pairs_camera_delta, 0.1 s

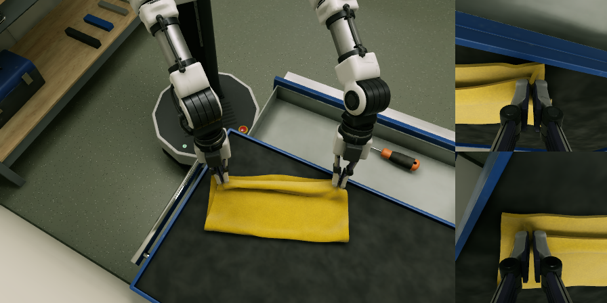R -14 60 845, 17 66 73, 98 -19 -7, 3. L 262 66 826, -5 79 61, 97 18 -16, 4. Camera 1766, -5 -48 -88

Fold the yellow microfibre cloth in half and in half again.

R: position x=+2 y=-1 z=+6 rotation rx=+0.1 ry=-0.1 rz=+0.1 grip=-3 | L: position x=-1 y=-2 z=+6 rotation rx=+0.1 ry=+0.0 rz=-0.1 grip=-4
